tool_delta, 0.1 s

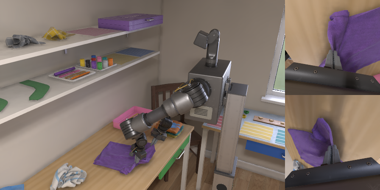R 93 1085 1659, -45 89 2, 89 45 -4, 3. L -22 1095 1468, -13 97 21, -64 -24 73, 2. Base. Camera 1152, 1 38 92, 100 -2 0

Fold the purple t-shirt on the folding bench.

R507478480499500500501 L502513469483502505499 B500500500
